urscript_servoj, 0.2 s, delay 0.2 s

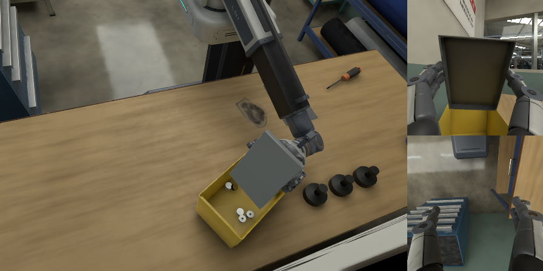R joints -24 115 157 0 -115 -66, 528 42 1225, 0 0 -100, 0 100 0, 126, tips 0 -75 146, 12 74 147, -12 74 147. L joints 100 66 197 118 -95 -25, 159 791 1081, 85 27 45, 30 -95 0, 108, tips 0 64 146, 12 -62 147, -12 -62 147. Torso joints 715. Camera 478 992 1659, -28 -47 -84, -93 35 12
servoj([-0.4167, 2.0092, 0.157, -0.0009, -2.0094, -1.1541]) # right
rq_move(0) # right
set_thumb([0.000, -0.075, 0.146]) # right
set_index([0.012, 0.074, 0.147]) # right
set_middle([-0.012, 0.074, 0.147]) # right
servoj([1.7475, 1.1477, 0.197, 2.0529, -1.6511, -0.4309]) # left
rq_move(36) # left
set_thumb([0.000, 0.064, 0.146]) # left
set_index([0.012, -0.062, 0.147]) # left
set_middle([-0.012, -0.062, 0.147]) # left
set_torso([0.715])

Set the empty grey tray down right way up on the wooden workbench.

servoj([1.7233, 1.3234, 0.162, 1.6625, -1.4377, -0.2627]) # left
rq_move(66) # left
set_thumb([0.000, 0.026, 0.146]) # left
set_index([0.012, -0.031, 0.147]) # left
set_middle([-0.012, -0.029, 0.148]) # left
